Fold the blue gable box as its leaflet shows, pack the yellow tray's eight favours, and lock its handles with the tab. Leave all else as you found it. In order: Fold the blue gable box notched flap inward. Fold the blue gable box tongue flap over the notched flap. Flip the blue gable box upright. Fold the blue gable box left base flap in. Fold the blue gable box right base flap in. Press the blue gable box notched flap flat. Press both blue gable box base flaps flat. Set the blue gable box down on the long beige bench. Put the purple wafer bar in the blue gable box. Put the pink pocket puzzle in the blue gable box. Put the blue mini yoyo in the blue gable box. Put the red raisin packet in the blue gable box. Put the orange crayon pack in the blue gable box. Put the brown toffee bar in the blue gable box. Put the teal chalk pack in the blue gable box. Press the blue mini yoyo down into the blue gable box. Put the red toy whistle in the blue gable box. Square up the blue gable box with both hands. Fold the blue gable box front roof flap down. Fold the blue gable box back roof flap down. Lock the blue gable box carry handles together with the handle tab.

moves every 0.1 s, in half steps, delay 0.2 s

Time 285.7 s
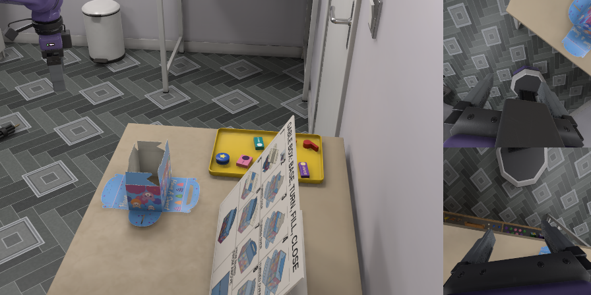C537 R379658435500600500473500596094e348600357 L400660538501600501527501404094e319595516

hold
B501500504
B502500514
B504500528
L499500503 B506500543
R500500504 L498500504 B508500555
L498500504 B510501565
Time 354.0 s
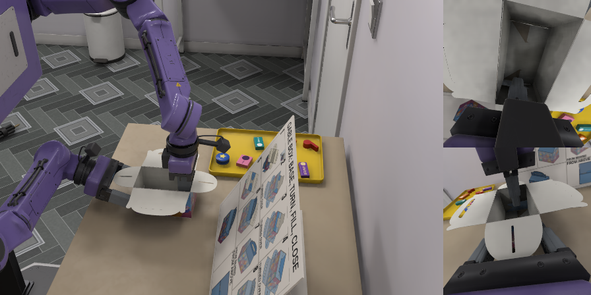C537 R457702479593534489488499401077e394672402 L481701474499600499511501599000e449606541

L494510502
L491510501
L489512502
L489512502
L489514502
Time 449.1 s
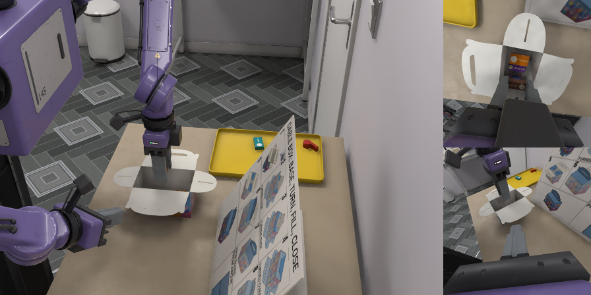C537 R452676432546550574585500447000e374590365 L469687478501600501488501401036e463573537

L498554501
L500562500e513538473
L500566500
L500560500
L500552500
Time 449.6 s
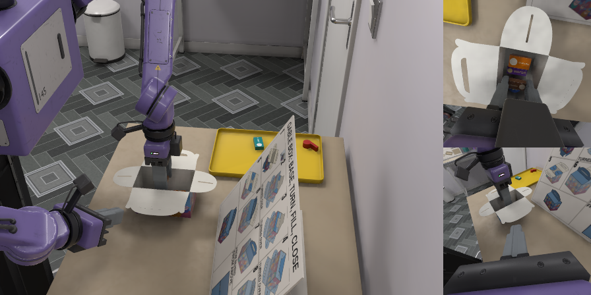C537 R452676432546550574585500447000e374590365 L469698478501600501488501401036e465579532

L500538500
L500526500
L498514501
L498508501500500500506
hold
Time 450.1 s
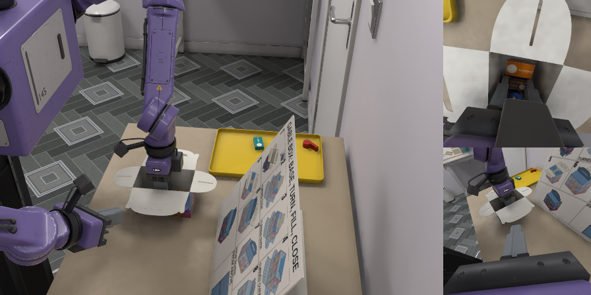C537 R452676432546550574585500447000e374590365 L469705478501600501488501401036e466583528

hold
hold
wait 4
L500486500
L502472499
L500450500e495470527
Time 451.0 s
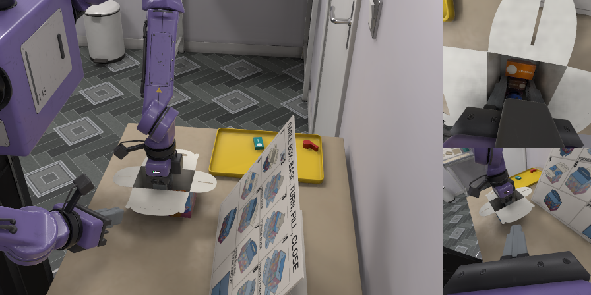C537 R452676432546549574585500447000e374590365 L469705478501600501488501401042e466583528

L498434501
L498426501
L499428503
L503436505500502500500
L510446512500506500500e498478542
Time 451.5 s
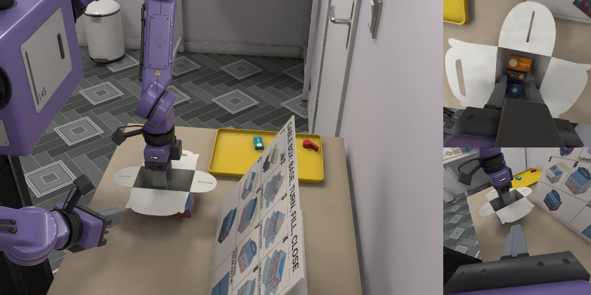C537 R452676433546549574585500447000e374590365 L469693478501600500488501401042e464576534

L526458526500512500500
L543466542501518502503
L558476558501528502500
L570486570501536502497
L573494575500544500500e521526590
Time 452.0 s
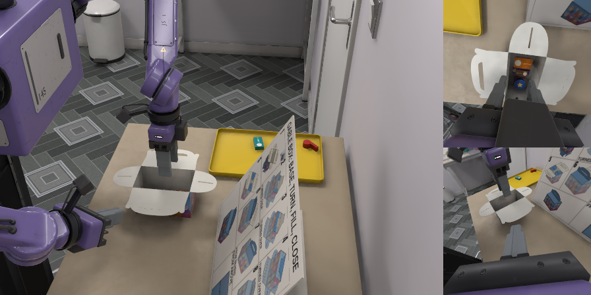C537 R452676432546549574585500447000e374590365 L476684485501600500476500403045e465573545

L573498575500546500500
L568502571500546500500
L566502567502546499500
L564502564502546499500
L562502560502546499503e504534563
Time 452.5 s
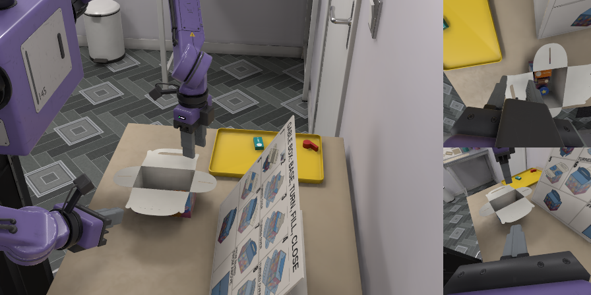C537 R452676433546550574585500447000e374590365 L490684499501600500447500415042e468578562

L562502560500546500500
L562504560500546500500
L560502562500546500500
L559502560500546500503
L560502562502546499503
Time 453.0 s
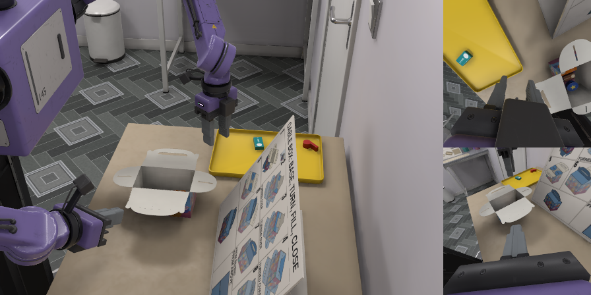C537 R452676433546550574585500447000e374590365 L503684511501600499422500437045e469585575

L561502563502546499497
L562504565502546499500e498536542
L566508567500546500497
L570516570499546498500
L568526571499544498500
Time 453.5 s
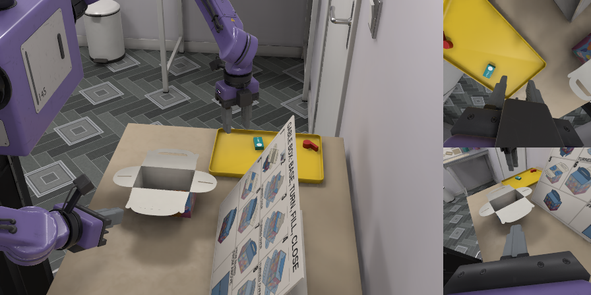C537 R452676432546550574585500447000e374590365 L516685524500600499406500465039e469592583

L561538563499540498500
L549548552502532499500
L535554537502524499500
L524554523502518499500
L512546511e507534496
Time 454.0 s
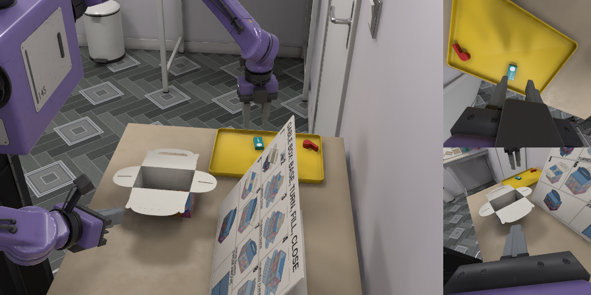C537 R452676433546550574585500447000e374590365 L526694535500600499401500489039e470601586

L506536506
L501522502499502498500
hold
hold
hold
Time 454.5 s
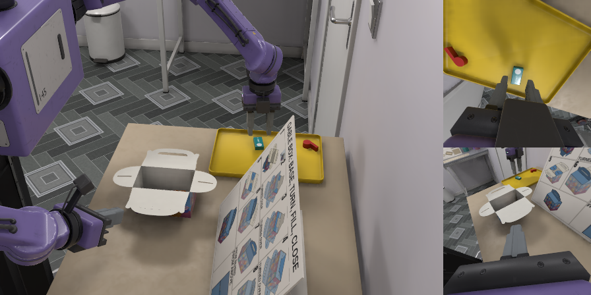C537 R452676433546550574585500447000e374590365 L527699536501600499400501493039e470605585

hold
L500512500500500500503
L500526500500500500497
L500540500500500500497
L500544500500498500500
L500540500500498500497
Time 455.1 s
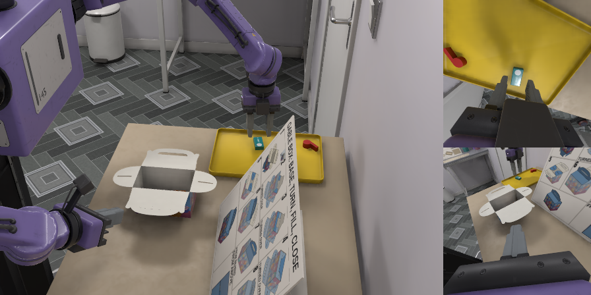C537 R452676433546550574585500447000e374590365 L527703536501600499400501493039e471607584

L500530500
L500518500
hold
hold
hold
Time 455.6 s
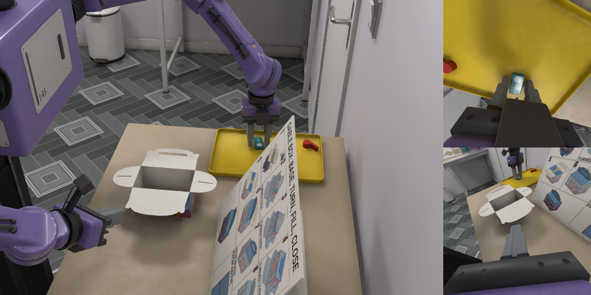C537 R452676433546550574585500447000e374590365 L527708536501600499400501492036e472610583

L500500500500500500497
hold
L500500500500500500497
hold
L500500500500500500497
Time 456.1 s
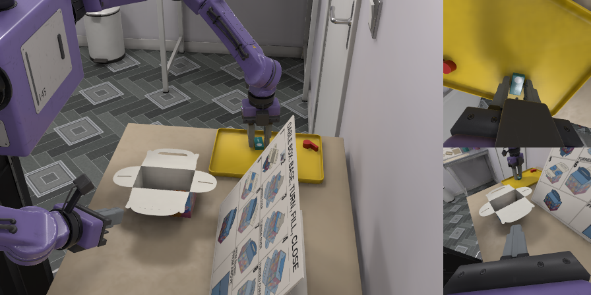C537 R452676433546550574585500447000e374590365 L527709536501600499400501492030e472610583

hold
L500500500500500500497
hold
L500500500500500500497
hold
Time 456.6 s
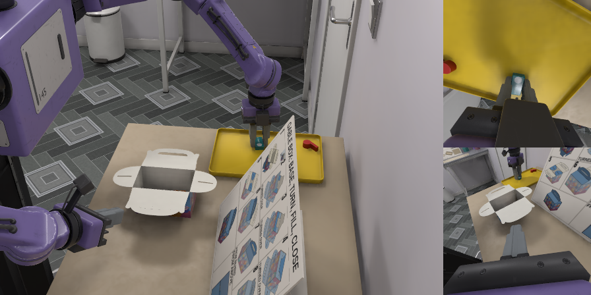C537 R452676433546550574585500447000e374590365 L527709536501600499400501492024e472610583

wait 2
L500486500
L498472501
L497448499
L496430498500502500500e488466519
L488416489
L478408481500504500500
L468412468500506500500
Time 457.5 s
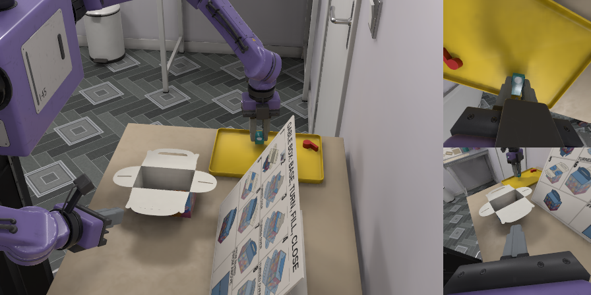C537 R452676432546549574585500447000e374590365 L527700535501600499400501492024e470604585

L459422457501506502500
L445436443501506502500e492462495
L432450429501508502500
L420466418500508500500
L414478412500510500500
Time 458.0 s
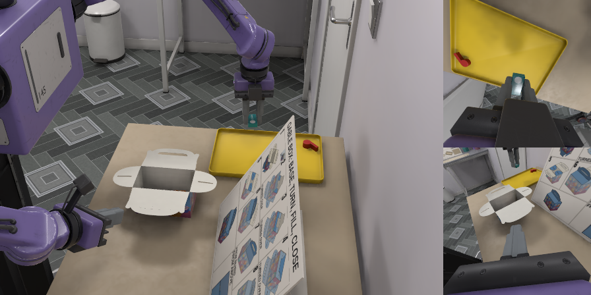C537 R452676433546550574585500447000e374590365 L519684527501600499400501496024e468595586

L410490410500510500500
L409496408499510503500e512482455
L410500410499510503500
L410500410499510503500
L409500411500510500500e513484438
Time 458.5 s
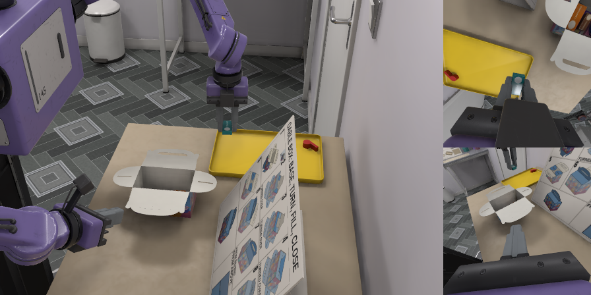C537 R452676432546550574585500447000e374590365 L502681510501600499400501503024e470590578

L407500409500510500500
L409502411500508500500
L412504413498508501500
L419508421e507496425
L429512432498504501500
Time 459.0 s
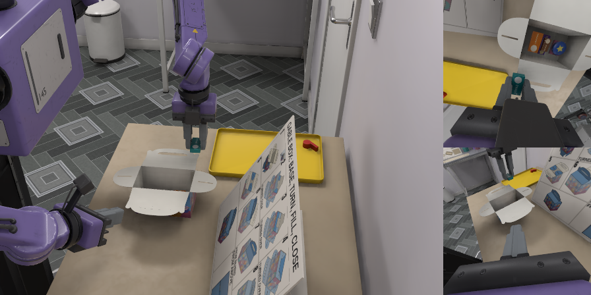C537 R452676433546550574585500447000e374590365 L484681491501600500400501509024e472586563

L442520445
L455524455
L471526469
L484524482
L493516493
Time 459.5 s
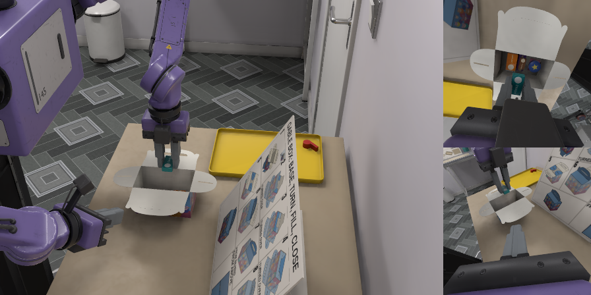C537 R452676432546550574585500447000e374590365 L470685478500600499401500511024e473587551

hold
hold
hold
L497512499
L497528499e507520493
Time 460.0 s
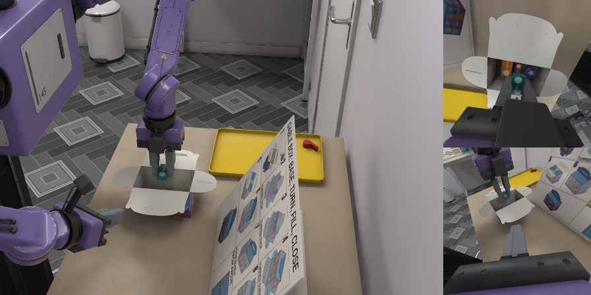C537 R452676433546550574585500447000e374590365 L469687477500600499401501511024e473587549

L497550499
L497564499
L500568500
L500560500e508538483
L500546500
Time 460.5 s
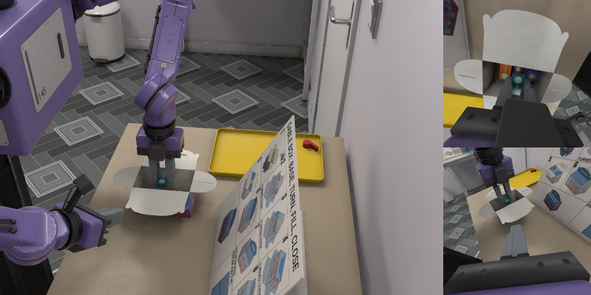C537 R452676432546550574585500447000e374590365 L469696477500600499401500511024e474593546

L500532500
L500518500
L498510501500500500506
hold
hold
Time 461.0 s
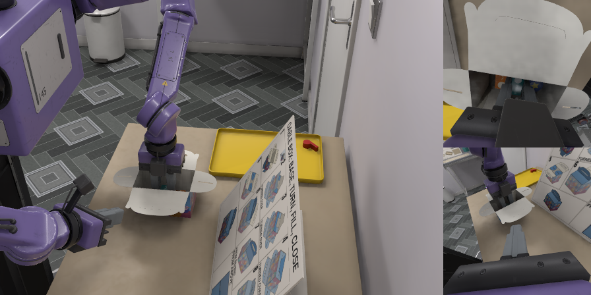C537 R452676433546550574585500447000e374590365 L469703477500600499401500511030e475597544

hold
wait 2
L500488500
L502474499
L502452499
L501438502e494466520
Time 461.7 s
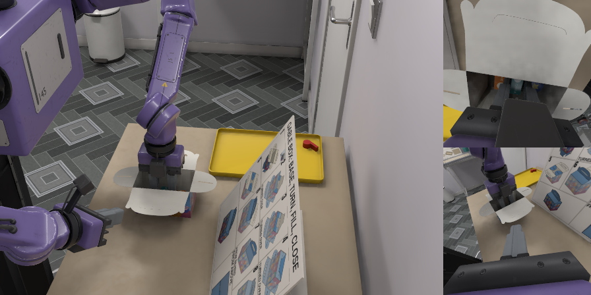C537 R452676432546549574585500447000e374590365 L469702477500600499401500512030e475596545

L501434502
L502438503
L511446507
L523454514500498500500
L542464526499494498500
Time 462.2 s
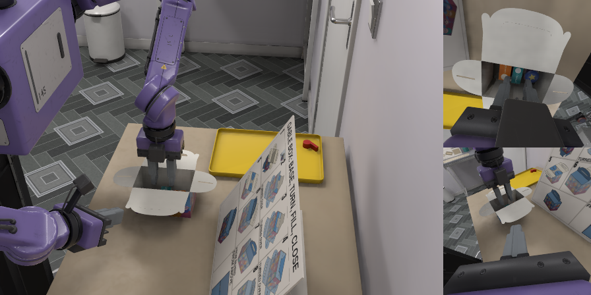C537 R452676432546549574585500447000e374590365 L470690477500600499401501511030e474589549

L559470538497490499500e496494554
L580480551496486498500
L592488560494482499504
L601494566496480498500e497514570
L605498569494476499500
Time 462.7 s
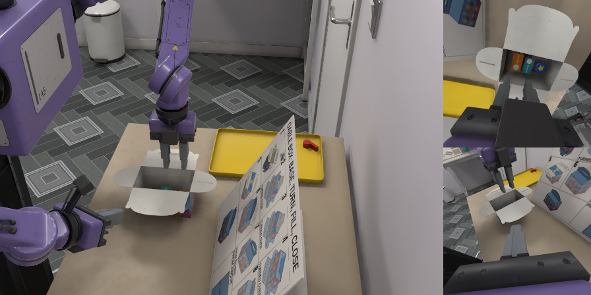C537 R452676432546549574585500447000e374590365 L480684483501600497400501506030e473587559

L606502570496474498500
L606502570493472497500
L606504570493472497500e496522550
L607502569492472495503
L609504571493470497500
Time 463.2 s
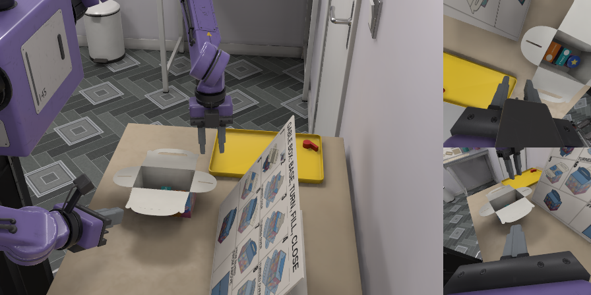C537 R452676433546549574585500447000e374590365 L503684499504600493401503487034e472591572

L609502571492470495497
L607502569493470497500e500526526
L607502569494472494500
L607502569495472496500
L607504569495472496500
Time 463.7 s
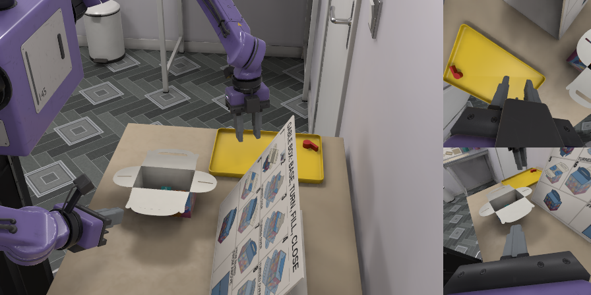C537 R452676432546550574585500447000e374590365 L523684511507599489405503468034e472596578

L607504569493474497500e508538497
L606508568493474497500
L600516565495478496500
L590526557495480496500
L575538547497484495500
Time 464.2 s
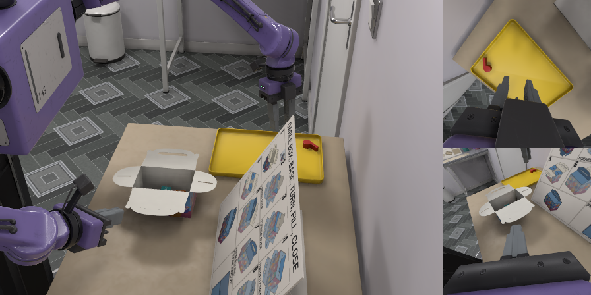C537 R452676433546550574585500447000e374590365 L547686527511599487414503450034e474604577

L560546535498488497500
L542552526498490497500
L526554515
L514546508499496498500
L507536503
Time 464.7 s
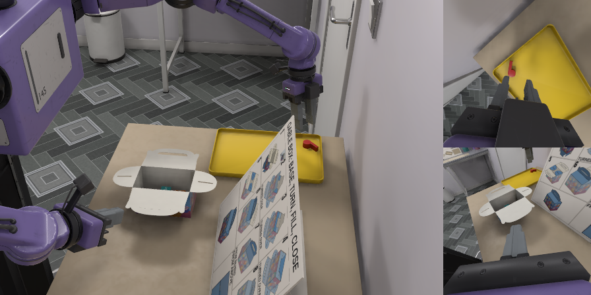C537 R452676432546550574585500447000e374590365 L558693535513598486418503442034e476614570

L502522499
hold
hold
hold
hold
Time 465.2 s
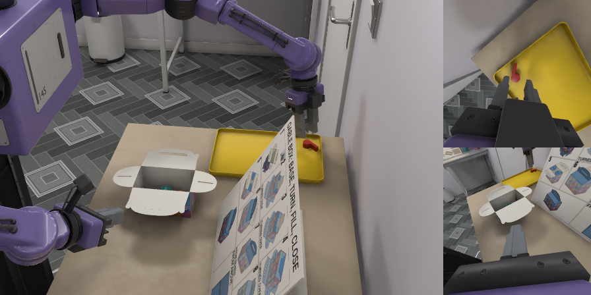C537 R452676432546550574585500447000e374590365 L559699535514598486419503441034e476617568

L503512501500500500503
L504526500500500500497
L505540497500500500497
L507544496
L505540497
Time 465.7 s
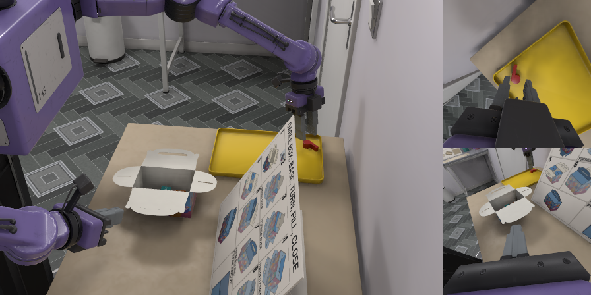C537 R452676433546550574585500447000e374590365 L560702535514598486419503441032e477620566

L503528498500500500497
L502516499
hold
hold
hold
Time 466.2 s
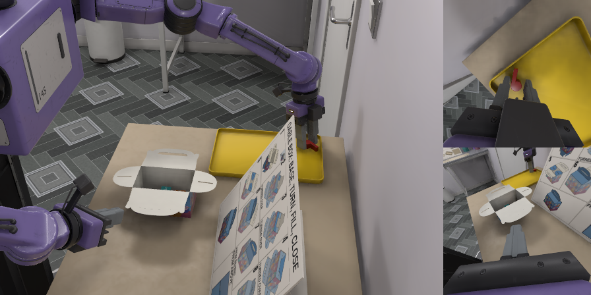C537 R452676433546550574585500447000e374590365 L561708534514598486419503441031e477625562

L500500500500500500497
hold
L500500500500500500497
hold
L500500500500500500497
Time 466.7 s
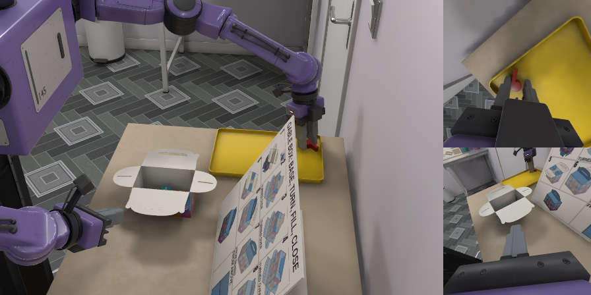C537 R452676433546550574585500447000e374590365 L561708534514598486419503441025e477625562

hold
L500500500500500500497
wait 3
L499486503
L498472504
L494448506e498460542
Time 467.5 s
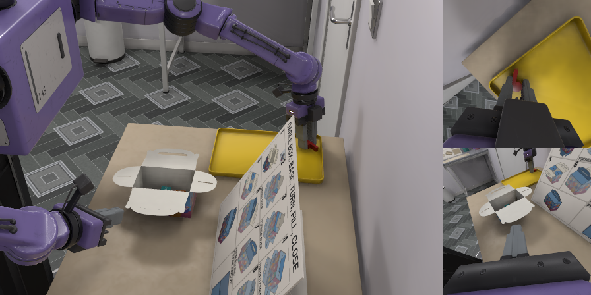C537 R452676432546550574585500447000e374590365 L561708534514598486419503441022e477624562

L486432504500504500500
L475414502500508500500
L464406495500512500500
L448410485500514500500
L435420475498516501500
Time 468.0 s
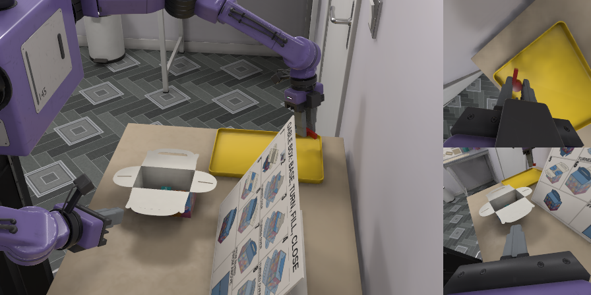C537 R452676433546549574585500447000e374590365 L558695535514598485417503444022e476613572

L419436461499520503500e475442554
L407450450499522503500
L398468439499526503500
L394480432499528503500
L391490429499530503500e487474517
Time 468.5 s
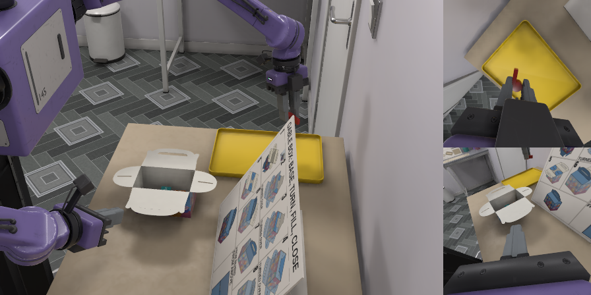C537 R452676433546549574585500447000e374590365 L542682527512598483410503456022e471601583

L390496427499530503500
L389500426499530503500
L389500426499532503500e497484495
L389500426499530503500
L389500426501530502500
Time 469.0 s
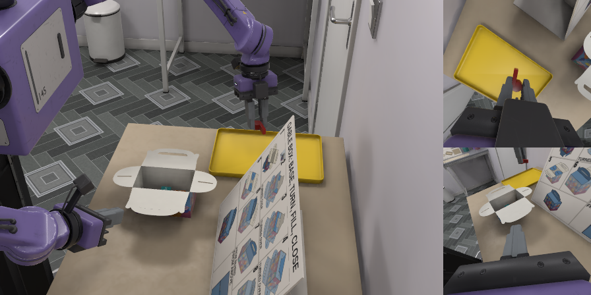C537 R452676433546550574585500447000e374590365 L518680511507598481403502477022e469595585

L388500427501530502500e507486477
L388500427499530503500
L388500427499528503500
L390502427499526503500
L391502429499524503500e512488452
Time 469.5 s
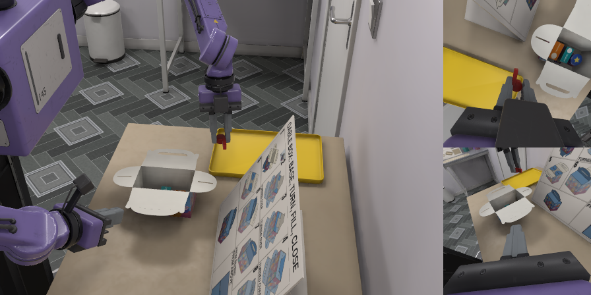C537 R452676432546549574585500447000e374590365 L497680497502598480400502496022e470592580

L396504433498520501500
L405508439498516501500
L414512446498514501500
L429518455e511502450
L446524463
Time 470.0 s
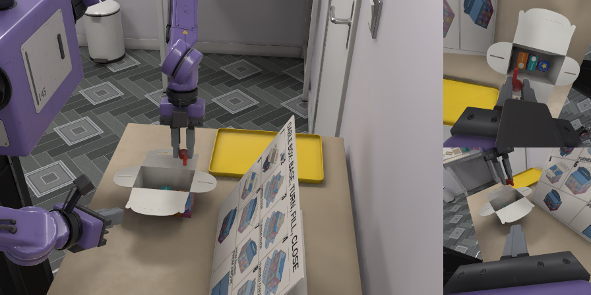C537 R452676433546549574585500447000e374590365 L477681484499598480400501509022e472589569

L466528476
L482526486
L491518494500500500500
hold
hold
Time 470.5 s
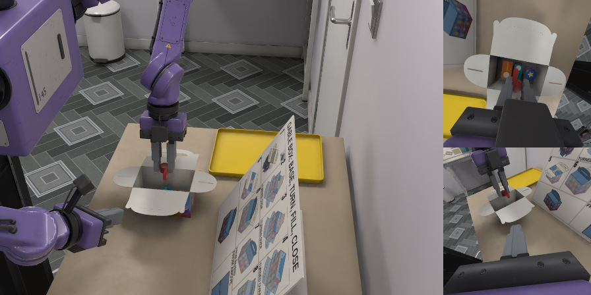C537 R452676432546550574585500447000e374590365 L470686478498598480401501511022e474591562

hold
hold
L500510500
L499522498
L499540498
L501550497e510532486
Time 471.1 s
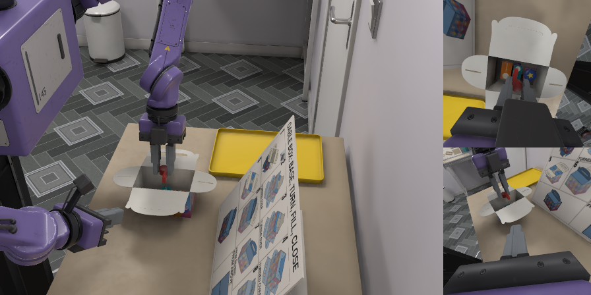C537 R452676433546550574585500447000e374590365 L469688478498598480401501512022e474591562

L502552499
L500548500
L500538500
L498528501
hold
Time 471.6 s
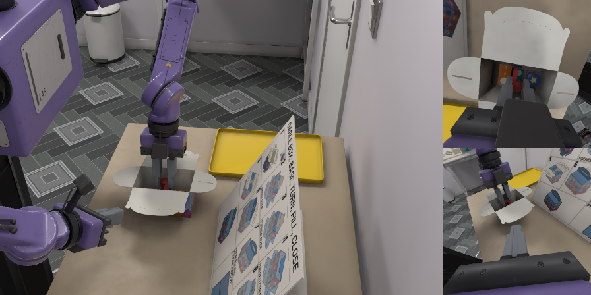C537 R452676433546550574585500447000e374590365 L469698478498598480401501512022e476597559

L500506500500500500506
hold
hold
hold
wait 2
L501488502
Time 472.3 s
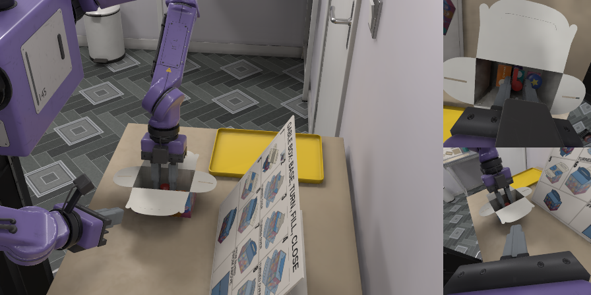C537 R452676432546550574585500447000e374590365 L469700478498598480401501512028e476598558

L501476502
L500456504
L499442506e491470523
L500436507
L500442507
L500452504
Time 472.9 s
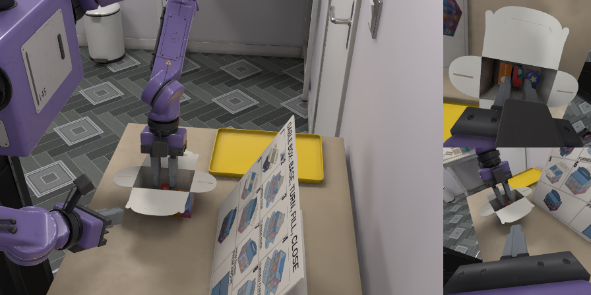C537 R452676432546549574585500447000e374590365 L469693478498598480401501512028e475593561

L499466503
L498478501
hold
hold
hold
